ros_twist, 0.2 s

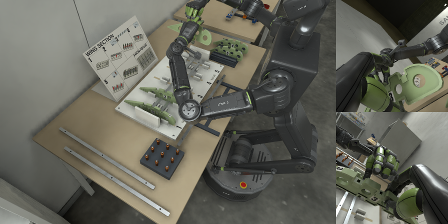R 506 -118 279, 9 56 -83, 14 81 56, 6, tips 14 35 124, 23 57 125, 6 57 125, -10 43 56, -22 41 51. L 462 -82 271, 1 -85 -53, 10 53 -84, 94, tips 15 8 124, 24 -101 125, 7 -101 125, -10 -42 64, -21 -39 59. Base. Camera 162 886 884, 27 -56 -78, -90 -43 0

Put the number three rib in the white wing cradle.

right_twist: {linear: {x: 0.000, y: 0.000, z: 0.000}, angular: {x: 0.00, y: 0.00, z: 0.00}}
right_gripper: {position: 0.000}
right_thumb: {thumb_x: 0.000, thumb_y: 0.000, thumb_z: 0.000}
right_index: {index_x: 0.000, index_y: 0.000, index_z: 0.000}
right_middle: {middle_x: 0.000, middle_y: 0.000, middle_z: 0.000}
right_ring: {ring_x: 0.000, ring_y: 0.000, ring_z: 0.000}
right_little: {little_x: 0.000, little_y: 0.000, little_z: 0.000}
left_twist: {linear: {x: 0.002, y: 0.144, z: 0.082}, angular: {x: 0.01, y: 0.03, z: 0.02}}
left_gripper: {position: 0.093}
left_thumb: {thumb_x: 0.000, thumb_y: 0.000, thumb_z: 0.000}
left_index: {index_x: 0.000, index_y: 0.000, index_z: 0.000}
left_middle: {middle_x: 0.000, middle_y: 0.000, middle_z: 0.000}
left_ring: {ring_x: 0.000, ring_y: 0.000, ring_z: 0.000}
left_little: {little_x: 0.000, little_y: 0.000, little_z: 0.000}
cmd_vel: {linear: {x: 0.000, y: 0.000}, angular: {z: 0.00}}
